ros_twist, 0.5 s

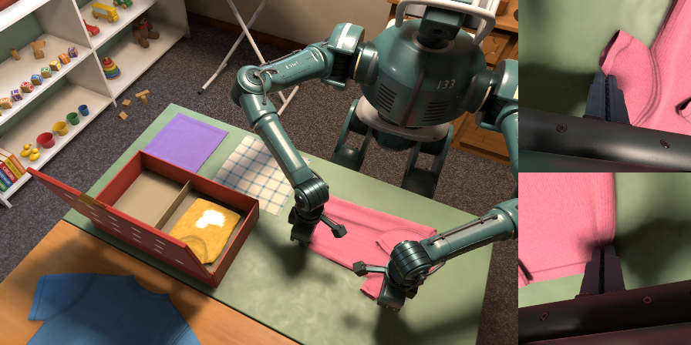R 498 -144 15, 0 0 -100, 100 -1 0, 3. L 570 83 15, 0 -1 -100, -100 1 0, 2. Base. Camera 994 -45 946, -55 -25 -79, -40 92 -1

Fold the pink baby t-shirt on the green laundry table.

right_twist: {linear: {x: 0.001, y: 0.000, z: 0.009}, angular: {x: -0.01, y: -0.02, z: 0.00}}
right_gripper: {position: 0.000}
left_twist: {linear: {x: -0.002, y: 0.001, z: 0.019}, angular: {x: 0.00, y: 0.00, z: 0.00}}
left_gripper: {position: 0.000}
cmd_vel: {linear: {x: 0.000, y: 0.000}, angular: {z: 0.000}}
